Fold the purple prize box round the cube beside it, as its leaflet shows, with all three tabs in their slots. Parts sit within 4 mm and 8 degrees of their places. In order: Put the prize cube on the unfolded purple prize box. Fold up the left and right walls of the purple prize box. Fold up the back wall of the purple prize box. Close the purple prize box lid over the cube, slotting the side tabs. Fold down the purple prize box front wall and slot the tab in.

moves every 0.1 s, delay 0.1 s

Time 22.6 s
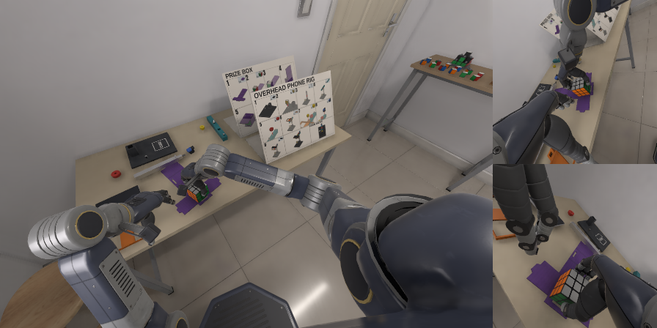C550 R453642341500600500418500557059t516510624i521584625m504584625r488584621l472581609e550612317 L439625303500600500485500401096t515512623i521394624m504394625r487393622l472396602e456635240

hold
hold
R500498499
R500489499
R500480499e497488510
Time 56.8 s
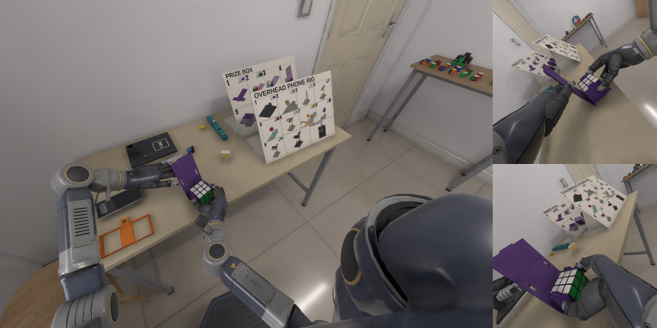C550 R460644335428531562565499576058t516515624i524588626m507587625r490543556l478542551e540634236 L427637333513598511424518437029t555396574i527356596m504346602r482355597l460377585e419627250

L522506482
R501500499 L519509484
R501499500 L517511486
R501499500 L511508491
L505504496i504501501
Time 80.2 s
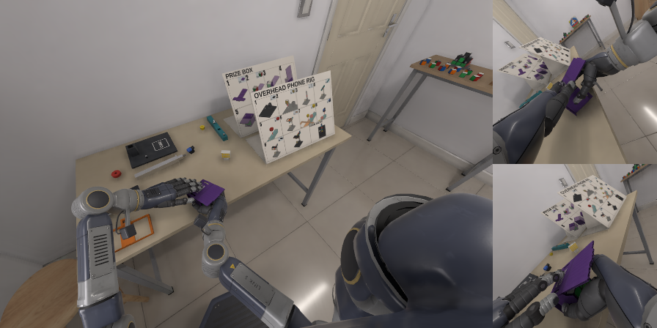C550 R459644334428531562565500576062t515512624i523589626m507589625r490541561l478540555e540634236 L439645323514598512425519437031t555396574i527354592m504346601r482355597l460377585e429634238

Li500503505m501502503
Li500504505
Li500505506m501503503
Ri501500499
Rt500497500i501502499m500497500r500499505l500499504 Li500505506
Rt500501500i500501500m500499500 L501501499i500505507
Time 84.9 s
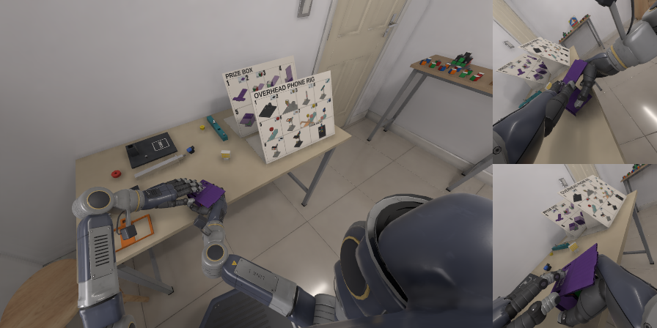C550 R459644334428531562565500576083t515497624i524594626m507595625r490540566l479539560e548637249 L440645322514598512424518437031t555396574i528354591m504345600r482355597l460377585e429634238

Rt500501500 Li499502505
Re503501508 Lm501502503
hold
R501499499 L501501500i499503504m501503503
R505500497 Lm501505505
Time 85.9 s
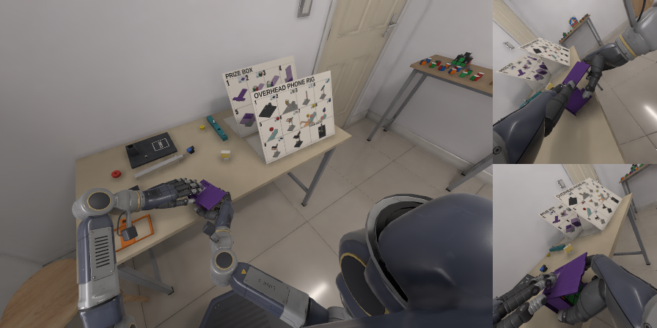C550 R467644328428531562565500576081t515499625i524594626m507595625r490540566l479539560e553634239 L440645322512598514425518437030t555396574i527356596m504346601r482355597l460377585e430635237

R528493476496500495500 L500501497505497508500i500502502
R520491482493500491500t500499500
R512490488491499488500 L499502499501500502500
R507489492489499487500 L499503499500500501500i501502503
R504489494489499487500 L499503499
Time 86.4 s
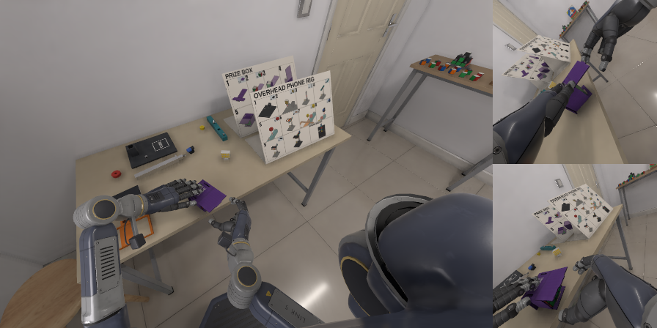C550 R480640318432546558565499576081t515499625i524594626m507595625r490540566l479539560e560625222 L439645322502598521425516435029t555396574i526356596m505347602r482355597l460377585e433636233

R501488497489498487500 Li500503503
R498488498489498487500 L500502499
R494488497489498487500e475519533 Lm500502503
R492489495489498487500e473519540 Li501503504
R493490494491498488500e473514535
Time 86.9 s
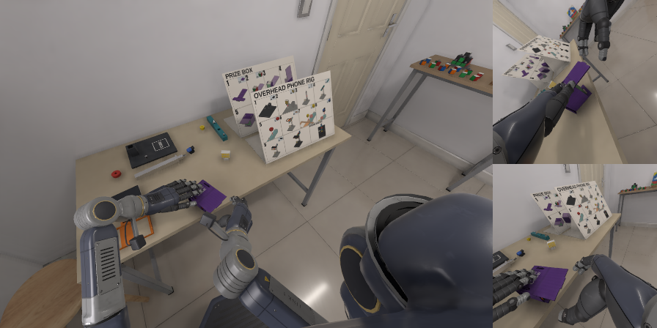C550 R480635315445571544563500578081t515499625i524594626m507595625r490540566l479539560e550631231 L439646322502598521426516435030t555396574i526356596m504346601r482355597l460377585e434636232

R495493493492499490500e471505514 Lm500502502
R495494495493499492500e469497496 Li501503503
R496494497e479496494 Li501504504
Re493499498 Li501503503m500503503
R500499500 Li501504504
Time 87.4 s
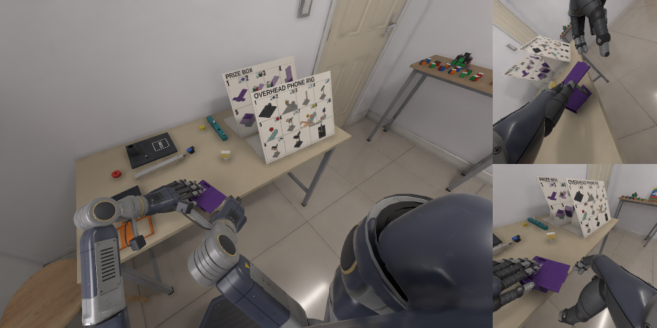C550 R478632312458585532561500579081t515499625i524594626m507595625r490540566l479539560e536634237 L439646322502598522426516435030t555396574i527356596m504346601r482355597l460377585e434636232

R500500500500500500500
hold
Li501504504m500503503
R501499500 L500501499
L500497499i501504505m500503504
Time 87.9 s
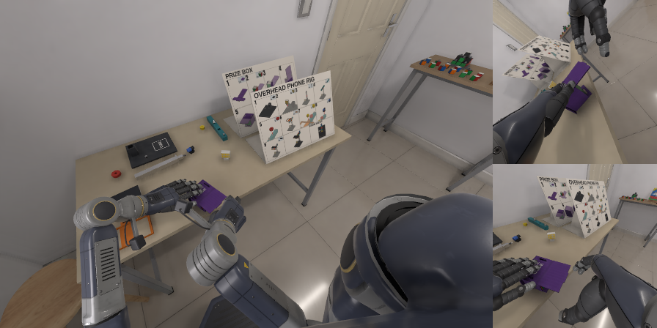C550 R477632312458585532561500579081t515499625i524594626m507595625r490540566l479539560e535634237 L439645322502598522426516435029t555396574i527357596m504347602r482355597l460377585e434636232

L499494499i501504505m500503504
hold
Li500501501m500499499
Li500501501m500498497
Li499500500
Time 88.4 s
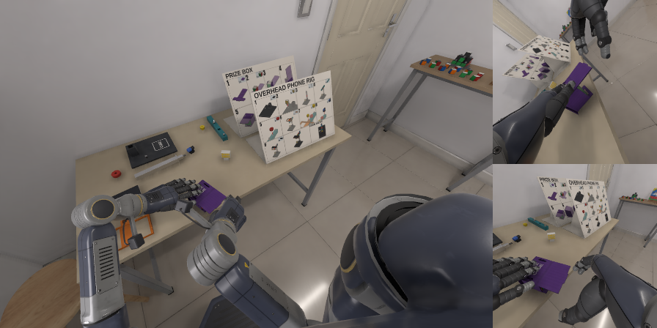C550 R478632312458585532561500579081t515499625i524594626m507595625r490540566l479539560e535634237 L439644321502598521425515435027t555396574i527359600m504349605r482355597l460377585e433636233

L501496500500499500500m500499498
L501483500498496499500i499499499
L501472501496492498500i500498498
L501473502495488496500i500498497
L502480503493485494500
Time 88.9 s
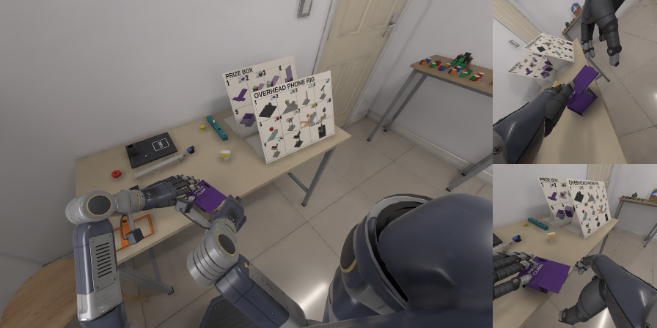C550 R478632312458585532561500579081t515499625i524594626m507595625r490540566l479539560e535634237 L439638322502598518430514430028t555396574i527358599m504347602r482355597l460377585e431635237

L504485504492484494500i500499499
L505487504493483495500
L505488505493483495500
L505490506493484494500
L505492506493484494500
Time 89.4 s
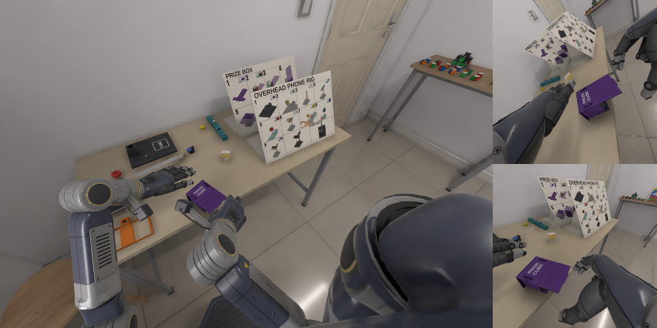C550 R478632312458585532561500579081t515499625i524594626m507595625r490540566l479539560e535634237 L441629324509599506456510411029t555396574i527356597m504347602r482355597l460377585e428633243

L506493506492484494500
L506493506492484494500
L505495506493484494500
L505496506493484495500
L505497505493484495500
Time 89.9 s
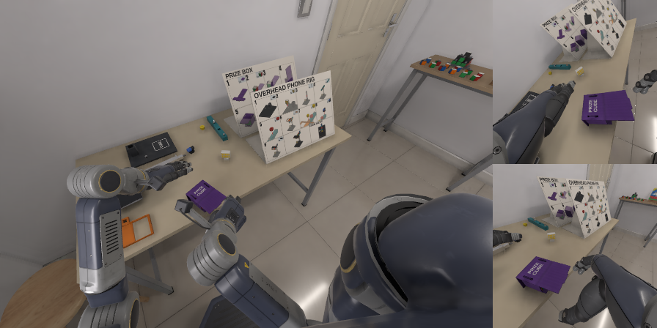C550 R478632312458585532561500579081t515499625i524594626m507595625r490540566l479539560e535634237 L444626327520598496485499401029t555396574i527356597m504347602r482355597l460377585e428630249

R500500499 L504498504493484494500
R499500498 L503499504493484494500
R498500498 L503499504493483495500
R496499497 L503499504493483495500
R494499496500501500500 L503499504492484494500e499495509
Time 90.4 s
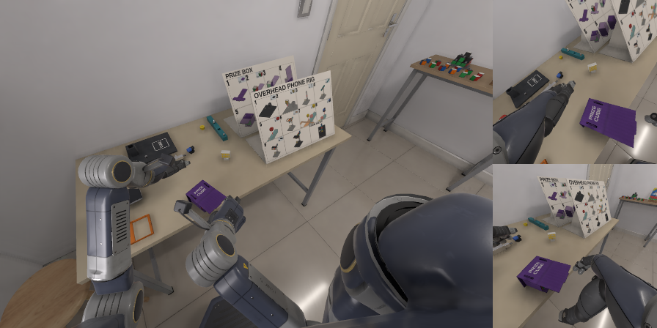C550 R477632312458585532561500579081t515499625i524594626m507595625r490540566l479539560e535633236 L446625330533594491516486402029t555396574i527356597m504347602r482355597l460377585e429628254

R492500496 L503499504492484494500
R491500495 L502499504493484494500
R490500494 L502499504493484495500
R490500494 L502499503493484495500
R489500494501501500500 L502499504493484494500
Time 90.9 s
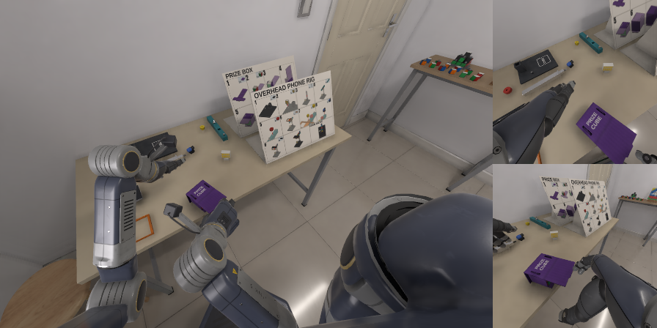C550 R472632309459585532562500579081t515499625i524594626m507595625r490540566l479539560e531631233 L448625332546588490542469415029t555396574i527356597m504347602r482355597l460377585e430626259

R488500494e491497499 L502500504493484494500
R489499495e492499502 L502500503493486495500
R494499497e496500502 L501500501496492497500
L501499500
hold
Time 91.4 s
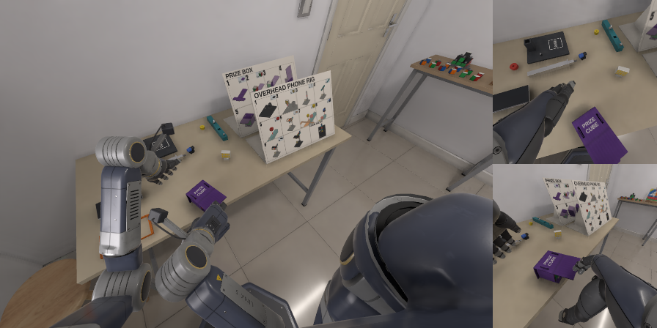C550 R467632307459585533562499578081t515499625i524594626m507595625r490540566l479539560e527630232 L449624334556582494558455432029t555396574i527356597m504347602r482355597l460377585e432624263

hold
hold
Lt512510505i500506506m500503503r500502503
Lt523535522i499516516m501514513r501524517l501510509
Lt512565539i498525520m502528519r504576518l506544519
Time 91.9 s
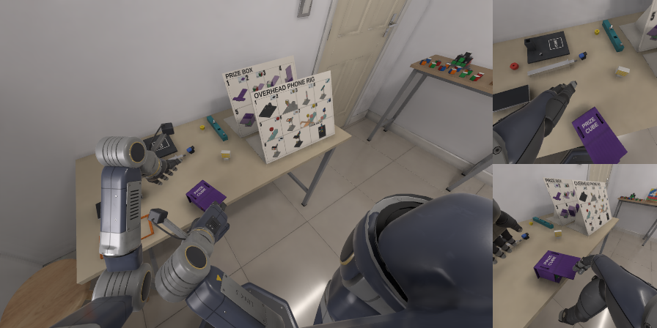C550 R467632307459585533562500578081t515499625i524594626m507595625r490540566l479539560e527630232 L449624334556582494558455432032t562401578i527360601m504349604r482357600l460378586e432624263

Lt475586544i497531520m502535517r507597480l515576498
Lt445580528m501528511r506571452l516567467
Lt449551509m500518504l505536461
Lt473526498r501504483
Lr501501493l504500491
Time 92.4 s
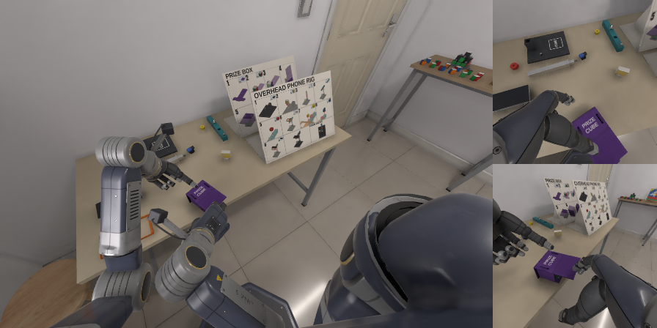C550 R467632307459585533562499578081t515499625i524594626m507595625r490540566l479539560e527630232 L449624334556582494558455432096t523506625i523394624m506392625r490460572l477461566e432624263

Lt494504499r500499495l502500495
hold
hold
hold
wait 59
L498505500t500492501i500506501m500504500
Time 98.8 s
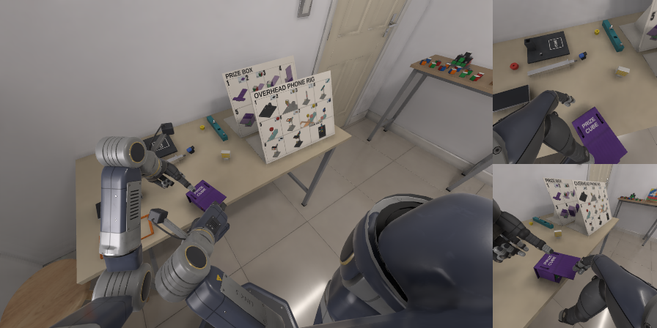C550 R467632307459585533562500578081t515499625i524594626m507595625r490540566l479539560e527630232 L449624334556582494558455432096t515512623i523394624m506393625r490459566l479461560e432624263

L497511500t500484501i500515501m500513500
L497514500t499485501i500514501m500513501
L497514500t499488500i500511500m500513500
L499512500t500487500i500511500m500512500
L501510499t500486500i500511500m500512500
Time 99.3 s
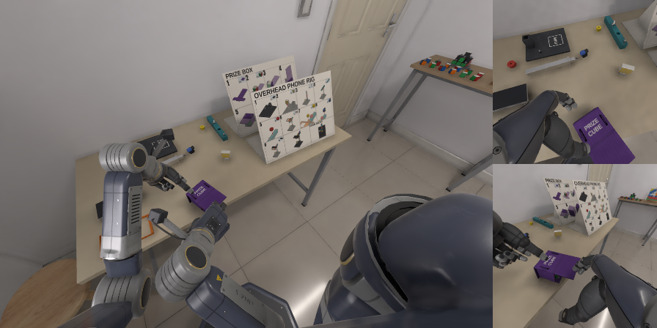C550 R467632307459585533562499578081t515499625i524594626m507595625r490540566l479539560e527630232 L447630335556582494558455432071t515495624i523410626m506408625r490459566l479461560e432626260

L502509498t500487500i500511500m500512500
L502507498t500490500i500512500m500512500
Lt500501500i500503500m500505500
Lt501494499i500504499m500504499r500500499l500499499
Lt500499500i500504500m500503500r500501500l500499500
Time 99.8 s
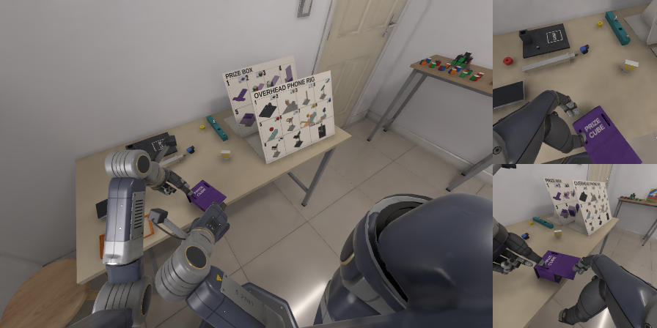C550 R467632307459585533562499578081t515499625i524594626m507595625r490540566l479539560e527630232 L448634334556582494558455432037t515479625i523427626m506426625r490459566l479461560e433628257

Lt500497500m500505500
L501500499t500493498i500504499m500504499r500500499l501500500
Lt501480495i499509498m500509497r500500497l500500497
L501500499t500498500i500501500m500501500r500499500l500501500
L502503498t500497500i500502500m500503500r500499499l500500499
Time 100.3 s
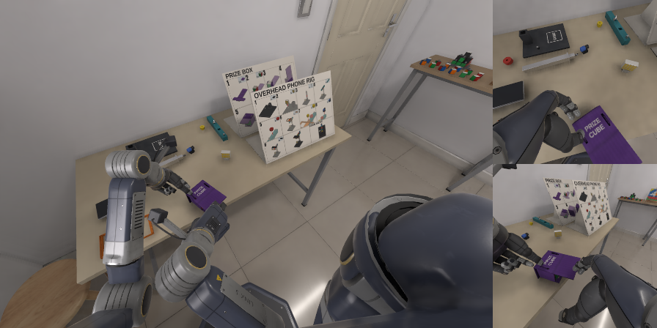C550 R467632307459585533562499578081t515499625i524594626m507595625r490540566l479539560e527630232 L448634334556582494558455432020t515469622i523434624m506433624r490460565l479461559e433628257

R500501499 L504507497t499511503i501495501m500496502r500500502l501500502
R500505498 L503509497
R499510498500500501500 L502509498
R499514499501500503500 Lt499504500
R499516500503500504500 Lt498502500
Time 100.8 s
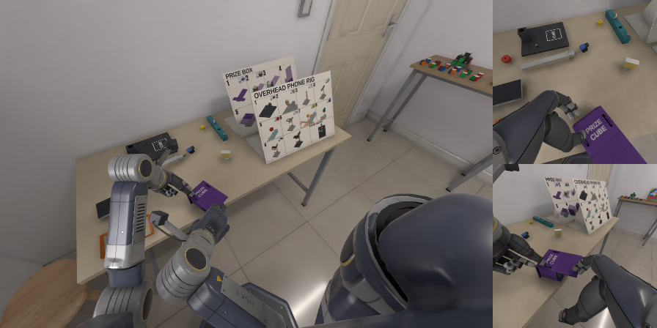C550 R466634307458585534562500578081t515499625i524594626m507595625r490540566l479539560e529631233 L448637334557582494558455432029t517476625i524431625m506431625r490460566l479461560e434629256

R500517500506500507500 L503506498499500501500t497501500
R501517499508500510500m500499500e540515541 Lt496500500
R501513500509500511500e539513556
R499508500508500511500e529507572 Lt495499500
R498507500508500512500e519499584
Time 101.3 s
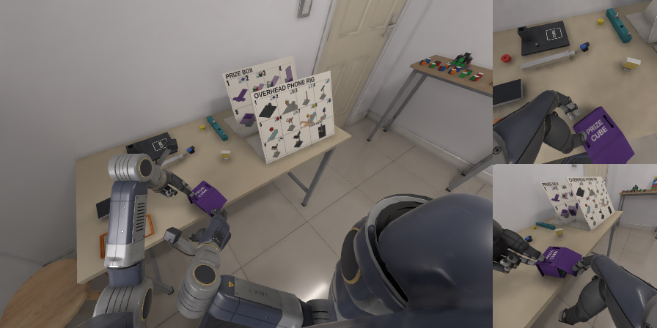C550 R466642307447573543563499578081t515499625i524594626m507594625r490540566l479539560e546637251 L448637334557582494558455432031t517477624i524431625m506431625r490460566l479461560e433629256

R499510501509500512500e513492575 Lt495499500
R502514503510500512500e511490550
R499512502510500513500 Lt495498500
R498508502509499512500 Lt495497500
R496503503505499507500
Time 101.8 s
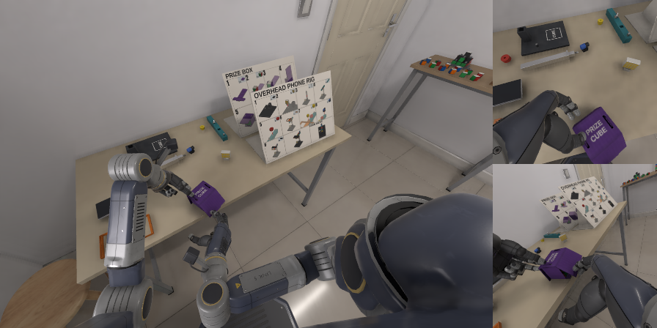C550 R464646308432549555563499578080t515499625i524594626m507594625r490540566l479539560e552634283 L448637334557582494558455432031t516478624i524431625m506431625r490460566l479461560e433629256

R496498504m499500500 Lt496497500
R496495503
R497494502500500500500m500501500 Lt497496500
R498496501
hold
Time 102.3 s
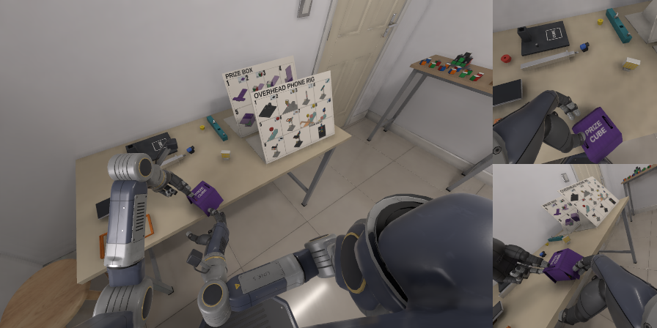C550 R462645310429542557563500578081t515499625i524594626m505594625r490540566l479539560e552634284 L448637334557582494558455432031t514477625i524431625m506431625r490460566l479461560e433629256

Rm501500501 Lt497495499
Lt498495499
hold
Rm501500500
R501501500
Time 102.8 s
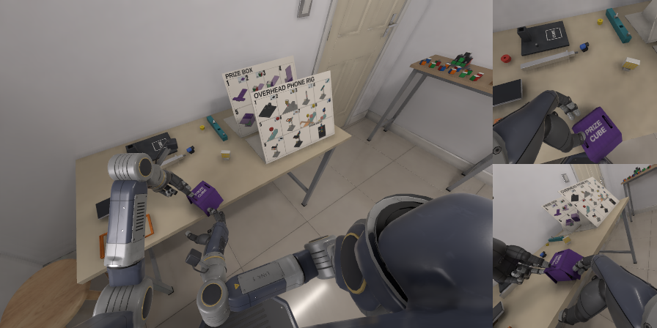C550 R462645310429542557563500578081t515499625i524594626m506595626r490540566l479539560e552634283 L448637334557582494558455432030t515477625i524431625m506431625r490460566l479461560e433629256

R505503498500498500500 Lt497495499
R508505496500497500500
R510506495500497500500 L503504498
R509505495m500499500 L503502497t497494499
R506503496500499500500 L503499497500499501500
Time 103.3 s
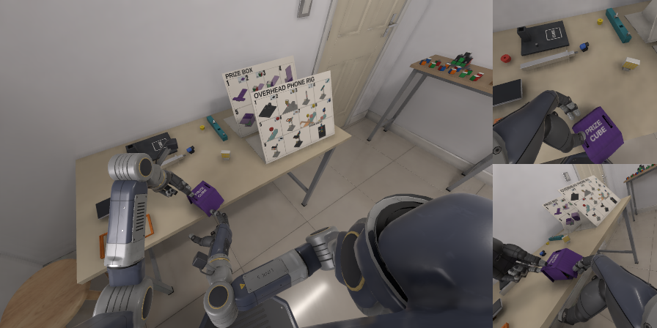C550 R465647309427542554560500580081t515499625i524594626m507595625r490540566l479539560e554632289 L448637334557582493558454432030t515476625i524431625m506431625r490460566l479461560e433629256

R503502497m499500500 L504497495500498501500
L505499494501497501500
L505502495501497500500t501501500
L503506497t502504500
R500500499 L502508498t503504501
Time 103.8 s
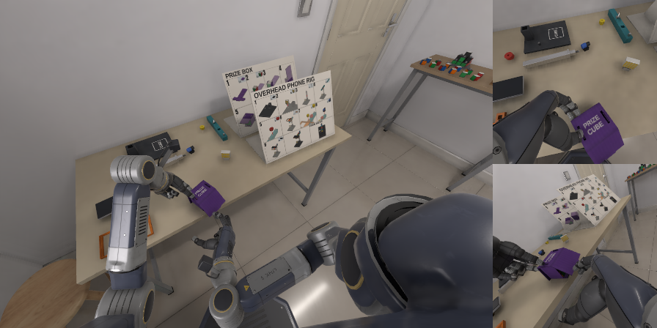C550 R466648307427542554559500581081t515499625i523595625m506594625r490540566l479539560e555631291 L450636332556583496561455435026t512471624i524431625m506430625r490460566l479461560e434630254

Lt502504501
hold
L503505499
hold
Lt499501500
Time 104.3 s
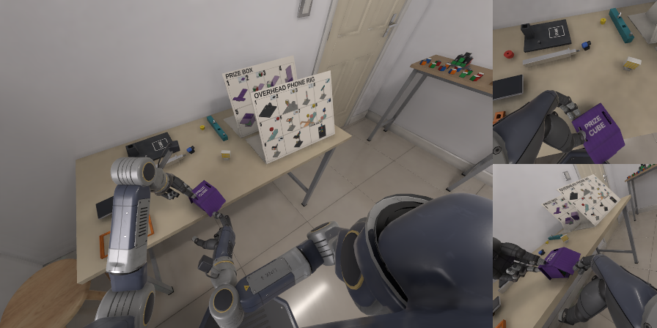C550 R466648307427542554559500581081t515499625i524595625m506594625r490540566l479539560e555631291 L450637332557582496561455435030t516476624i524431625m506431625r490460566l479461560e435630254

R500499500
R498498503500501500500
R495497505500502500500i501499500 Lt498500501
R495496505
R496496503
R497495503i500499500 L503505498t498500500
